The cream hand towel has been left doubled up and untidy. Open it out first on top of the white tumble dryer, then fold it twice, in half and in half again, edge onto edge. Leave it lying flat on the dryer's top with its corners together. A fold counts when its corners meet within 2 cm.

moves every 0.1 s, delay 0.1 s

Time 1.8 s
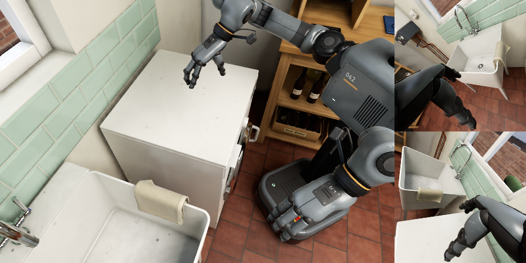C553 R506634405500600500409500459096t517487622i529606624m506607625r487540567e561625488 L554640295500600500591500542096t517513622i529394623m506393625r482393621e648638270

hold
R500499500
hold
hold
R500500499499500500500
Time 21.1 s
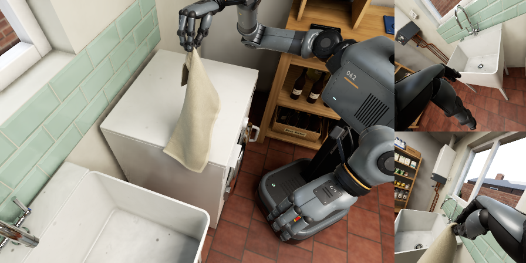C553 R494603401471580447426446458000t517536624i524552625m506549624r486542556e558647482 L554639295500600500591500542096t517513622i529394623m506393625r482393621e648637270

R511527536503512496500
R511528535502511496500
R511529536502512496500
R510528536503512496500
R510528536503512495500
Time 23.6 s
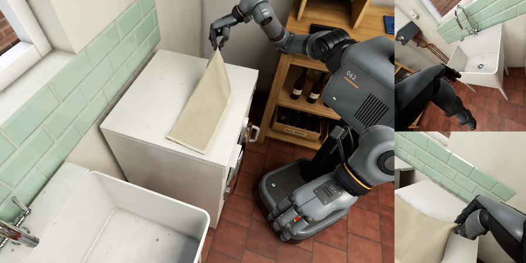C553 R518651472487598486404492527000t516536624i524551625m506549624r486542556e604671505 L554639295500600500591500542096t517513622i529394623m506393625r482393621e648637270

hold
hold
hold
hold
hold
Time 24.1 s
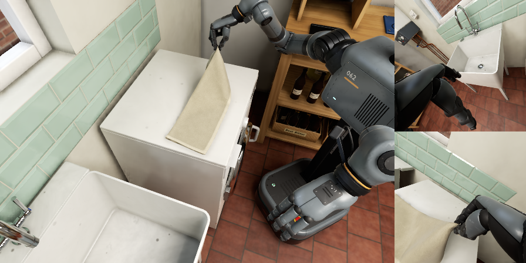C553 R518651472487598486404492527000t516536624i524551625m506549624r486542556e604671505 L554639295500600500591500542096t517513622i529394623m506393625r482393621e648637270

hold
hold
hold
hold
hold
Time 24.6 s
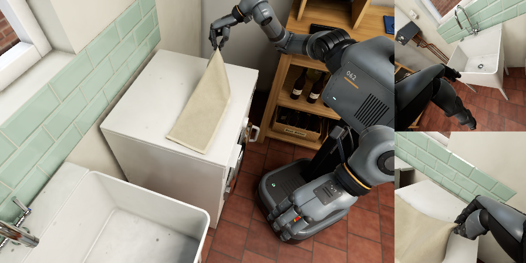C553 R518651472487598486404492527000t516536624i524551625m506549624r486542556e604671505 L554639295500600500591500542096t517513622i529394623m506393625r482393621e648637270

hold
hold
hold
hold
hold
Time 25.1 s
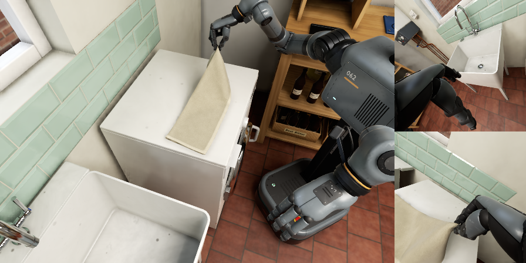C553 R518651472487598486404492527000t516536624i524551625m506549624r486542556e604671505 L554639295500600500591500542096t517513622i529394623m506393625r482393621e648637270

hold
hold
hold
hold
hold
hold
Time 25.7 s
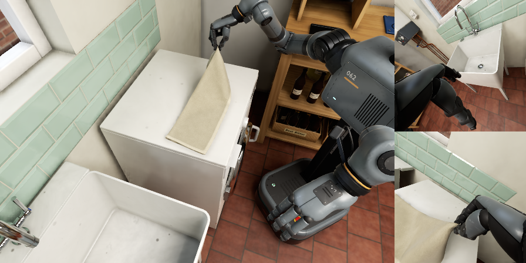C553 R518651472487598486404492527000t516536624i524551625m506549624r486542556e604671505 L554639295500600500591500542096t517513622i529394623m506393625r482393621e648637270

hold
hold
R496506503500501501500
R491513507
R486520512500500502500
R482526515501500503500
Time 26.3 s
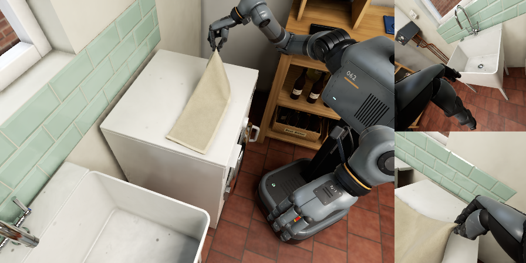C553 R516654474486598486405490528000t516536624i524551625m506549624r486542556e606673504 L555639295500600500591500542096t517513622i529394623m506393625r482393621e648637270

R480528516501501503500
R479529517501501503500
R478528516501500503500
R478528515501500503500
R476527514501501503500
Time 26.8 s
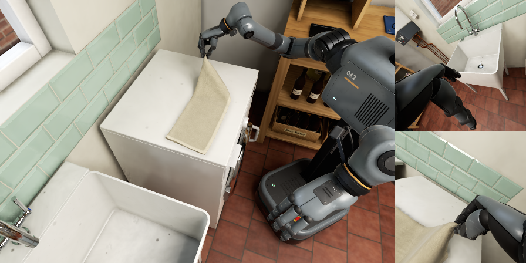C553 R505668482482597487405486528000t516536624i524551625m506549624r486542556e610676502 L554639295500600500591500542096t517513622i529394623m506393625r482393621e648637270

R474526512501501503500
R472525510502501503500
R471524509502501504500
R470523508502501504500
R469523507502501503500
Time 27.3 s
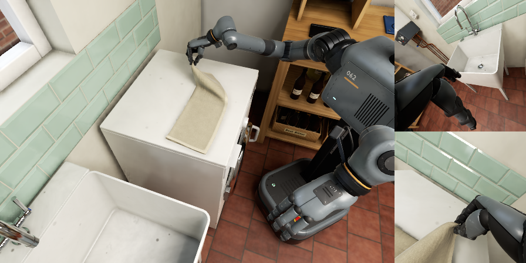C553 R490683489476597490406480529000t516536624i524551625m506549624r486542556e607679500 L554639295500600500591500542096t517513622i529394623m506393625r482393621e648637270

R468521506502500503500
R468519504503500503500
R467516502
R467512500502500501500
R467510499503500500500e472493491
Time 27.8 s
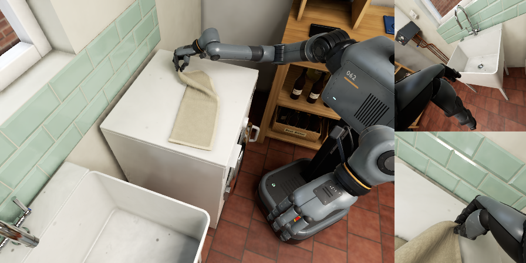C553 R473694492473596494407475529000t516536624i524551625m506549624r486542556e596680495 L554639295500600500591500542096t517513622i529394623m506393625r482393621e648637270

R469508497503500500500e472492490
R473506497
R480504498502500500500
R489502499
hold
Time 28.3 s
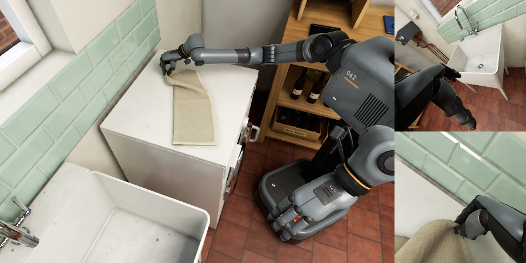C553 R457699492474596499407475527000t516536624i524551625m506549624r486542556e581676489 L554639295500600500591500542096t517513622i529394623m506393625r482393621e648637270

hold
hold
Rt505532485i498481491m500487492
Rt503523491i499490496m500495496r500500502
Rt501504497i501505499m500509499r500499505
Rt501490499i501515500m500518500r500496507
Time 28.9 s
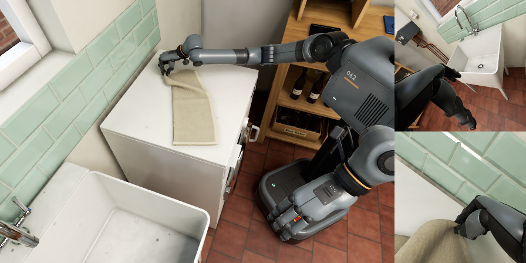C553 R457699492473596499407475527000t516536624i524552625m506550624r486542557e581676489 L554639295500600500591500542096t517513622i529394623m506393625r482393621e648637270

Rt501487500i501516500m500517501r500498507
R500500500t501485501i501515499m500513501r500500506
Rt500494500i501506499m500504500 L500500500
Rt500499500i500501499m500501500
Ri500499500
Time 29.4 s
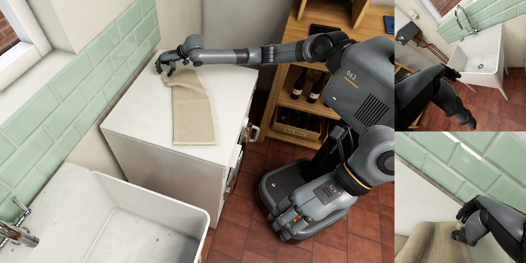C553 R457699492473596499407475527029t517524623i526570624m506570624r487541567e581676489 L554639295500600500591500542096t517513622i529394623m506393625r482393621e648637270

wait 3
Lr501508501
Lr503537497
Lr505562472
Lr504554453
Lr501526452
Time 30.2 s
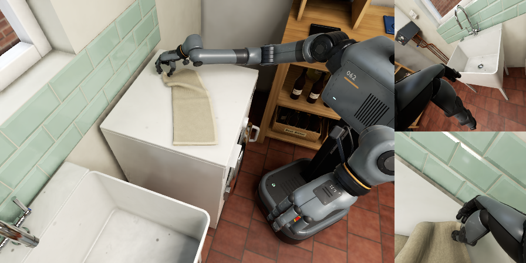C553 R457699492473596499407475527029t517524624i526569624m506570624r487541567e581676489 L554639295500600500591500542096t517513622i529394623m506393625r487455595e648637270

Lr500505473
hold
Lr500500497
R501497500 L499501504t500495501i499505501m500506500
R501492500 L498504511500502500500t500489502i499511501m500511500
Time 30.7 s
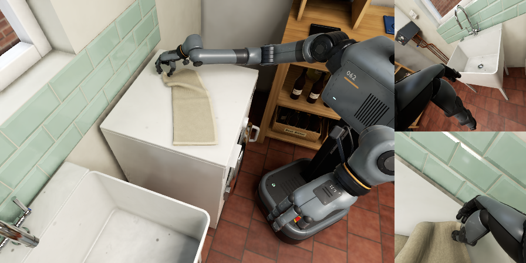C553 R457699492473596499407475527029t517524624i526569624m506570624r487541567e581676489 L554639296500600500591500542096t517513622i529394624m506393625r487460567e648637270

R501485501 L495508521500504500500t500486502i499511501m500512500
R503478502 L493512531500505500500t500489501i499512500m500512500
R506476502500499500500 L491515539500505500500i499511500m500512500
R511479501500497498500 L489519546500506501500i499511500m500512500
R516487501501494497500 L488521547500506501500t500497498i499511500m500512500
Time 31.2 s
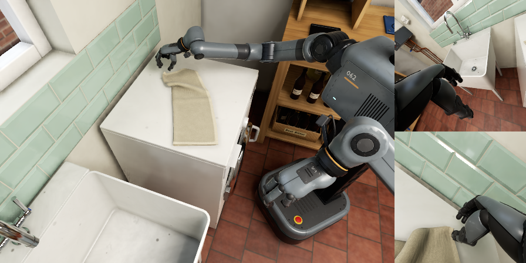C553 R459689492473596499407475526029t517524624i526569624m506570624r487541567e581674491 L551646311500600500594500534067t517497625i527414625m506413625r487460567e641640272

R520493502502491496500 L488522548500506502500t500492499i499511500m500512500
R523498502502490495500 L488523547500506502500t500490500i499512500m500512500
R524498501501490495500 L488524547500507502500t500488500i499505500m500505500
R524499501501490494500 L488524546500506502500t500489500i500504500m500504500
R524499501501489494500 L488524546500506503500t500489500e476508517
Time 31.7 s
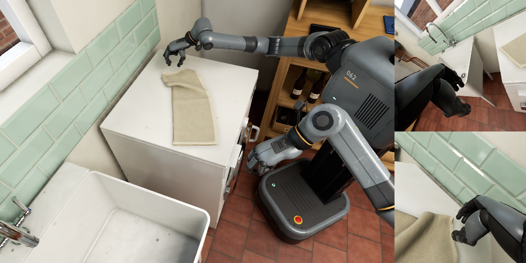C553 R471686493482598498402482510029t517524624i526569624m506570624r487541567e589671498 L544659337497600499597503523040t517485624i526428625m506428625r487460567e627647279

R523499501502489495500 L488523546500506503500t500496499i500505499m500505499r500500499
R523499501502490495500 L489523547500506502500t499500500i500501500m500501500r500500499
R522499501501491495500 L489522544500506502500t500499500i500501500
R521499501501491495500 L490521540500506502500t500490498i500504499m500503499r500500499
R517500500501493496500 L492516532500504502500t500498500i500499500m500499500r500500501
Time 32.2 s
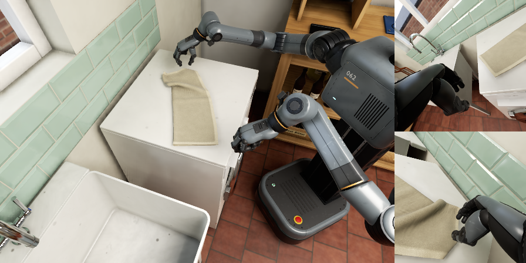C553 R484686493491600498401491490029t517524624i526569624m506570624r487541567e596669503 L537671362493600499599507512031t517478623i526431625m506431625r487460566e613652290

R512500500501495497500 L494512523500503501500r500500501
R507500500 L497507514501502501500t500503501
R503499500500499499500
L500500500
L500500499
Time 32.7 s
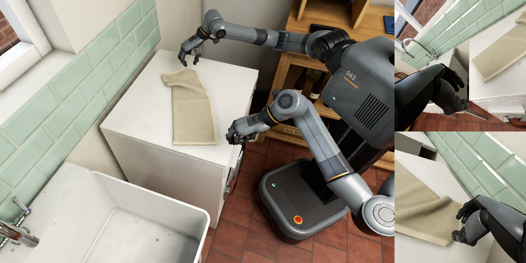C553 R489686493495600499402495483029t517524624i526569624m506570624r487541567e599668505 L535676371491600499599509508030t517476623i526430625m506430624r487460567e608654297

hold
R501504500500499501500
R502509499499497502500
R504516497499495503500e511506500
R506523496499493504500
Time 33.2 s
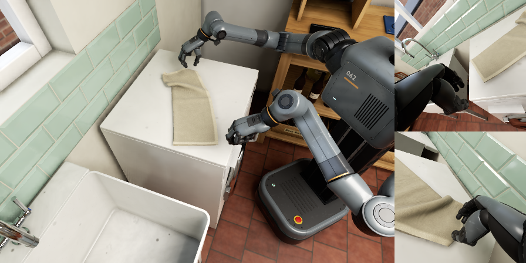C553 R489688493493600498402493480029t517524624i526569624m506570624r487541567e600670504 L535676371491600499599509508030t517476623i526430625m506430624r487460567e608654297

R506524497499493504500
R504520498499495503500
R502517498
R501515499500499500500
R501511500
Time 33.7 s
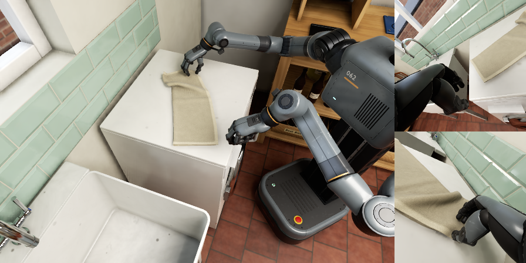C553 R491700491488599496405488472029t517524624i526569624m506570624r487541567e606674503 L535676371491600499599509508030t517476623i526430625m506430624r487460567e608654296

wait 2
R500503500m500499500
Rt499500500
R500503500
R500505500i500500501
R500506500m500499501
hold
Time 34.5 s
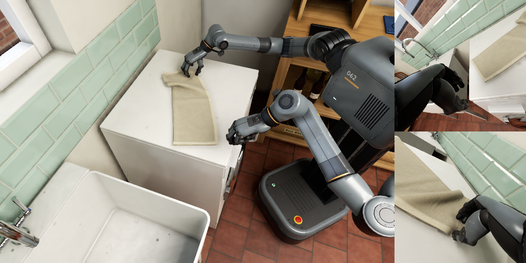C553 R491701491488599497405487472027t517525623i525569625m506569624r487541567e607675503 L535676371491600500599509508030t517476623i526430625m506430624r487460567e608654296

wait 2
Rt500502501i500495500m500496500
Rt500504501i499493500m500494500
Rt500505500
Rt500507500i499492500m500494500
Rt500507499i499492499m500495500
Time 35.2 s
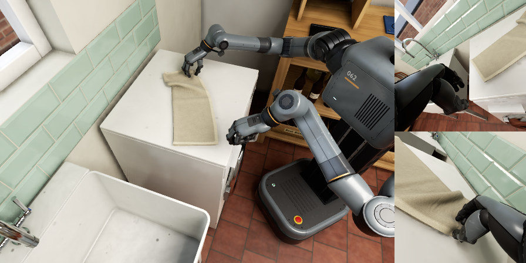C553 R491701491488599497405487471018t516528624i525563625m506564625r487541567e607675503 L535676371491600500599509508030t517476623i526430625m506430624r487460567e608654296

Ri499492499m500495500
Rt500506500i499491499m500495500
Ri500496499m500495500
Rt501506500i500498499m500495500
Rt501508499m500494500
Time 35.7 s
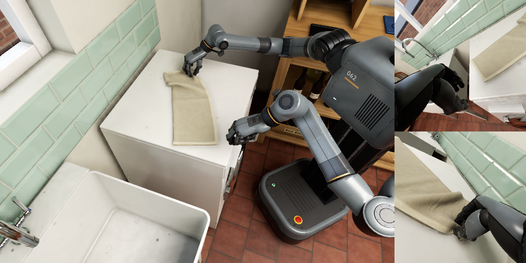C553 R491701491487599497405487471007t516534625i524557626m506558625r487541567e607675503 L535676371491600500599509508030t517476623i526430625m506430624r487460567e608654296

Rt502514495i499490497m500495497r500500499
Rt503524490i499484495m500489494r500500497
Rt504532485i498479492m500485492
Rm500486493r500500497
Rr500500497
Rr500500497
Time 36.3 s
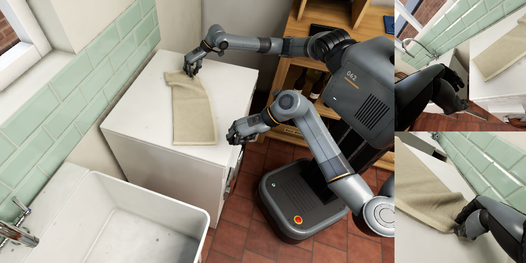C553 R491701491487599497405487471002t516537624i524556626m506555624r487541564e607675503 L535676371491600500599509508030t517476623i526430625m506430624r487460567e608654296

Rr500500497
R501505502r500500497
R500499501
R499491501500501499500r500501497
R498479500500502500500
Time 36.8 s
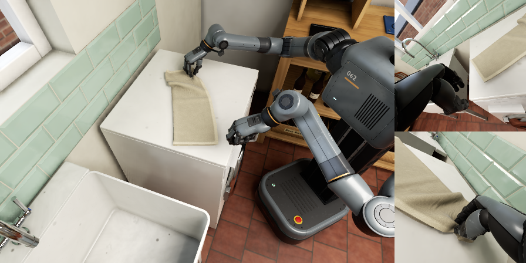C553 R491701491488599496405488472002t516537624i524555626m506555624r487541559e606675503 L535676371491600500599509508030t517476623i526430625m506430624r487460567e608654296

R497470499
R496467498500501501500r500501499
R496468498
R497474499500501500500
R498480499
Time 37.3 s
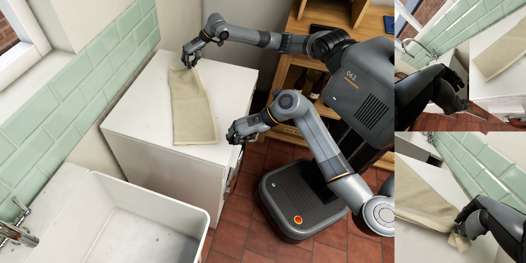C553 R489685490487599497404487474002t516537624i524555626m506554624r486542556e602670505 L535676371491600499599509508030t517476623i526430625m506430624r487460567e608654297

R499489499500501501500
hold
hold
hold
hold
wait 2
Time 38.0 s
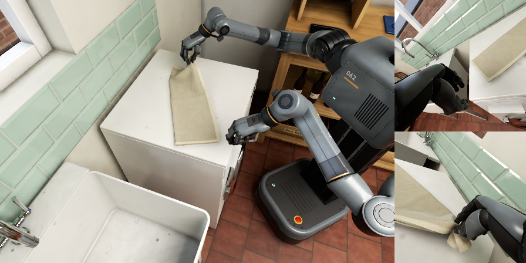C553 R488681490486599497404486475002t516537624i524555626m506554624r486543556e601669505 L535676371491600499599509508030t517476623i526430625m506430624r487460567e608654296

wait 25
R502504506500499499500
R504509513500499497500
R505512518501498497500
R505515520501498497500
R505518516501499496500
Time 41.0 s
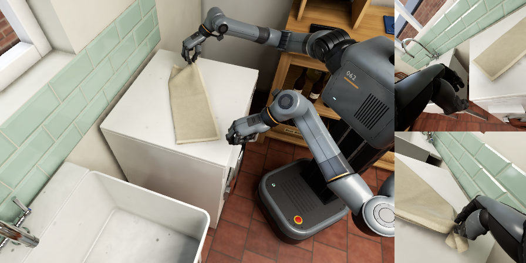C553 R490686497490600497404490473002t516537624i524555626m506554624r486543556e603669506 L535676371491600499599509508030t517476623i526430625m506430624r487460567e608654296

R503520509501499497500
R500520501
R498520494
R498518492
R499515492
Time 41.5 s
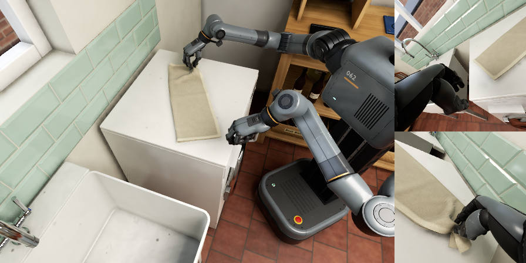C553 R491697498493600498404493472002t516536624i524555626m506554624r486543556e603671504 L535676371491600499599509508030t517476623i526430625m506430624r487460567e608654296

R499508495
R500503498
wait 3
Rt503522491i499489495m500494496r500499502
Rt501503497i500503498m500506499r500498506
Rt501490500i501515501m500514501r500499507
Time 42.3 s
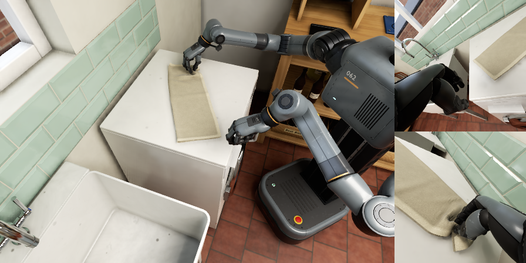C553 R490699496493600498404493472002t516537624i524556625m506555624r487542558e604672504 L535676371491600499599509508030t517476623i526430625m506430624r487460567e608654296

Rt501487500i501513499m500514501r500500507
Rt501486500i501511499m500510501r500500505
Rt500494500i500503499m500503500r500499503
Rt500499500
hold
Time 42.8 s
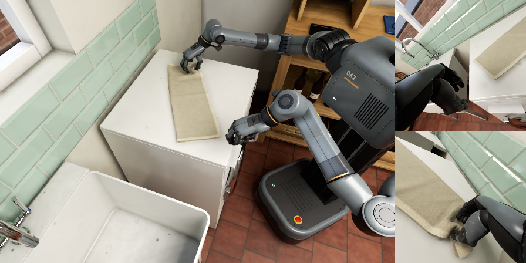C553 R490699496493600498404493472029t517524623i526570624m506570624r487540567e604672504 L535676371491600499599509508030t517476623i526430625m506430624r487460567e608654296

Ri500499500
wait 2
R500496500 L495502504t500497500i500501500m500501500
R500491500 L489505510t500493499i500503499m500503499r500500498
R499485500 L483509517500500499500t500498500i500501500m500501500r500500499
R499482500 L478512522t500501500r500500501e483496522
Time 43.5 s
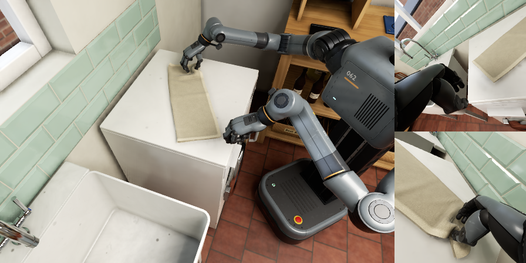C553 R490696496493600498404493472029t517524623i526569624m506570624r487540567e603672504 L532677374492600499599508508024t517472623i525432624m506432624r487460566e607655299

R498484499500501499500 L474512526500500499500r500500501
R497487499500503499500 L473511527500500499500
R495490498500504500500 L472510529
R494493497500505500500 L472509529
R495494497500505499500 L474509528500500500500
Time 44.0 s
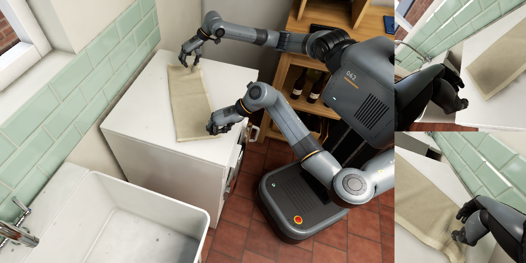C553 R489689496494600498403493476029t517524623i526569624m506570624r487540567e601669505 L517684388494600499600506508027t517475623i526431625m506431624r487460567e597653314

R495495498500505499500 L476508525
R496496498500504499500 L481506520
R498497498 L487504513
R499498499500501500500 L494502506
R500499499
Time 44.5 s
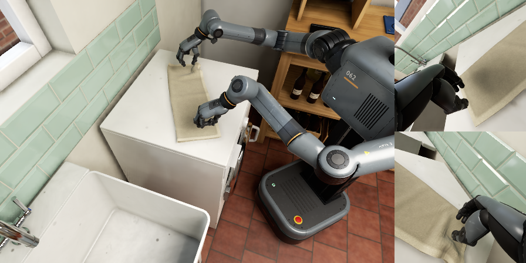C553 R486687495495600499402495483029t517524623i526569624m506570624r487540567e598668505 L507687399495600499600505508027t517475623i526431625m506431624r487460567e592651331

hold
L500500500
R500501501i500501500 L499501501
R497506504t500504500i500499500m500498500r500500499 L498505503500500499500
R494511508t500501500m500499500r500501500 L497510505500499499500e499499507
